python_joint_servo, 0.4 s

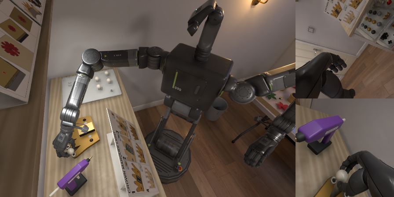R joints 87 58 -113 78 76 -30 28, 567 -393 91, 0 0 -100, 100 8 0, 26, tips 14 25 125, 24 67 126, 6 66 125, -10 43 56, -22 42 51. L joints 39 139 -114 139 57 26 -30, 114 435 162, 35 27 -89, -77 63 -11, 60, tips 15 -9 124, 21 -84 125, 4 -84 125, -12 -85 122, -27 -84 111. Torso joints 374. Base. Camera 632 90 896, -58 -31 -75, -53 85 5
right.servo_j([1.518, 1.007, -1.975, 1.363, 1.318, -0.520, 0.494])
right.gripper.move(0.026)
right.move_thumb(0.014, 0.025, 0.125)
right.move_index(0.024, 0.067, 0.126)
right.move_middle(0.006, 0.066, 0.125)
right.move_ring(-0.010, 0.043, 0.056)
right.move_little(-0.022, 0.042, 0.051)
left.servo_j([0.679, 2.418, -1.987, 2.425, 0.996, 0.460, -0.522])
left.gripper.move(0.060)
left.move_thumb(0.015, -0.009, 0.124)
left.move_index(0.021, -0.084, 0.125)
left.move_middle(0.004, -0.084, 0.125)
left.move_ring(-0.012, -0.085, 0.122)
left.move_little(-0.027, -0.084, 0.111)
torso.move(0.374)
base.move(0.000, 0.000, 0.000)

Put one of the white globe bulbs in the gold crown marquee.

right.servo_j([1.510, 1.006, -1.975, 1.358, 1.307, -0.511, 0.506])
right.gripper.move(0.012)
right.move_thumb(0.017, 0.045, 0.120)
right.move_index(0.023, 0.056, 0.123)
right.move_middle(0.006, 0.058, 0.122)
right.move_little(-0.021, 0.041, 0.052)
left.move_index(0.021, -0.084, 0.126)
left.move_ring(-0.012, -0.086, 0.122)
left.move_little(-0.028, -0.087, 0.109)
